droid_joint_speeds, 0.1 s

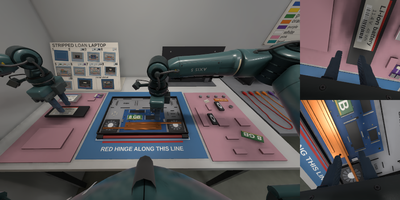R joints 104 23 -99 106 -80 85 1, 403 -49 68, 1 -5 -100, 99 -17 1, 35. L joints 119 66 -116 101 -79 88 -61, 444 365 91, 0 0 -100, 100 -4 0, 33. Torso joints 249. Base. Head -2 41. Camera 114 -3 403, 75 -3 -66, -4 -100 0

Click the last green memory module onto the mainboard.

[0.07, 0.83, -0.13, 0.61, -0.13, 0.09, 0.02, 0.68, -0.01, -0.01, 0.00, -0.01, 0.00, -0.01, 0.00, 0.70, 0.001, 0.000, 0.000, 0.00, 0.00, 0.00]
